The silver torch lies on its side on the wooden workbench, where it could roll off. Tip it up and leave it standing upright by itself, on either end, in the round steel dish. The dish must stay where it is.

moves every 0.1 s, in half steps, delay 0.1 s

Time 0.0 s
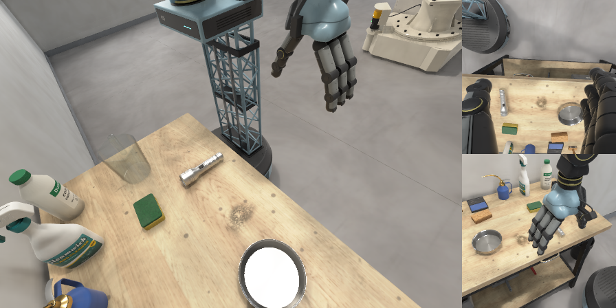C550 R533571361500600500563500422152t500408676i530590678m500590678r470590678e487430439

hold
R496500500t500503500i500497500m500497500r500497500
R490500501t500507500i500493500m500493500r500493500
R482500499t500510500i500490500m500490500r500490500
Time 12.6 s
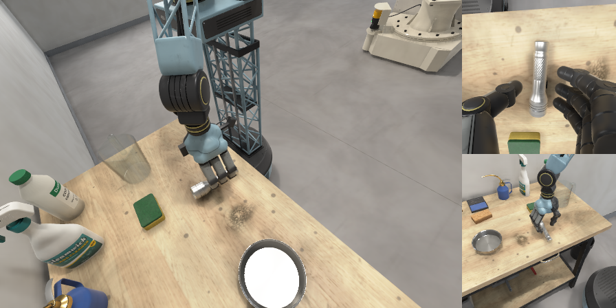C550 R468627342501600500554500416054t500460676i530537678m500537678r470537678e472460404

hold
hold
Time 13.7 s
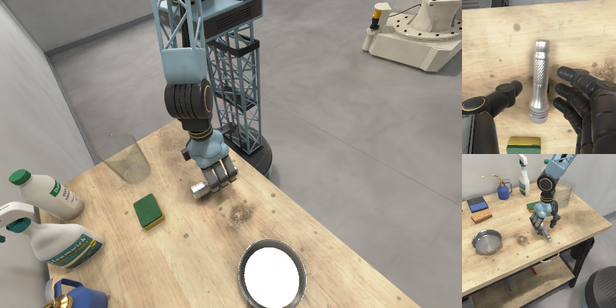C550 R467631342500600500554500416054t500460676i530537678m500537678r470537678e473463402

R500510500
R498510500
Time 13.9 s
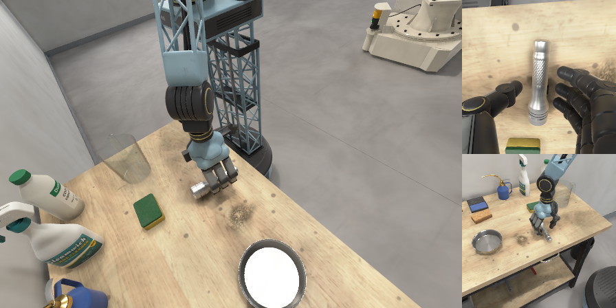C550 R467632342500600500554500416054t500460676i530537678m500537678r470537678e474464402

R500510500
R500512502
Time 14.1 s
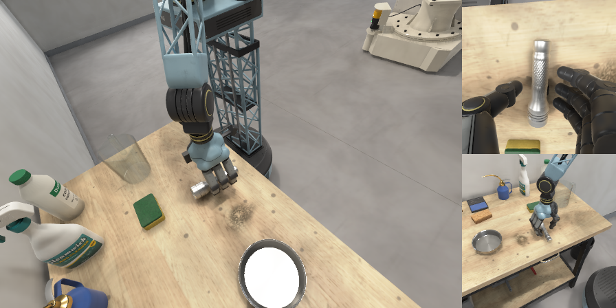C550 R467634342500600500554500416054t500460676i530537678m500537678r470537678e474465401

R498512502
R498512500
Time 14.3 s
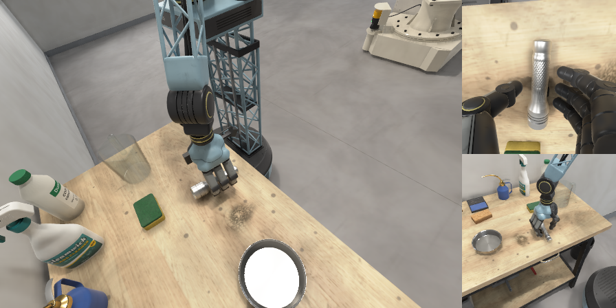C550 R467635342500600500554500416054t500460676i530537678m500537678r470537678e473466400

R500510500
R502510500
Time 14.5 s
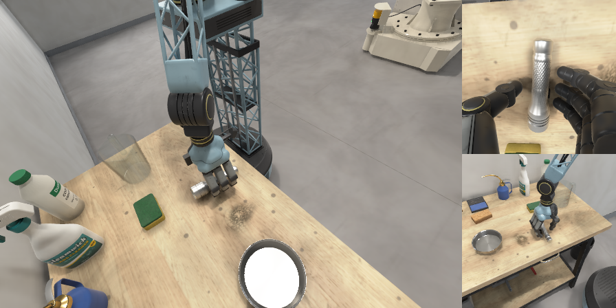C550 R467636342500600500554500416054t500460676i530537678m500537678r470537678e473467400

R502510500
R500508500
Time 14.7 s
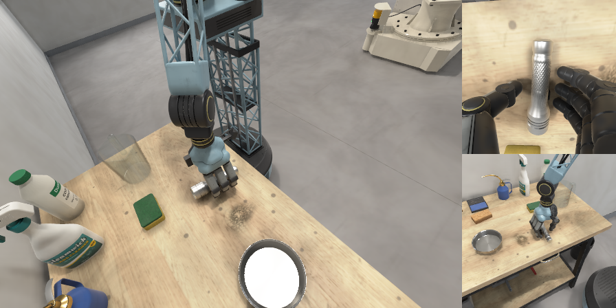C550 R467638342500600500554500416054t500460676i530537678m500537678r470537678e473468399

R500506500
hold
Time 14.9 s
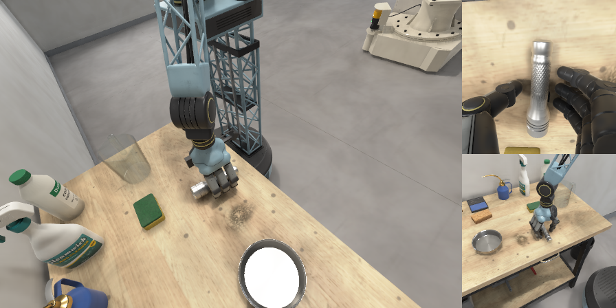C550 R467639342500600500554500416054t500460676i530537678m500537678r470537678e473469399

hold
hold
Rt500504500i500497500m500497500r500497500
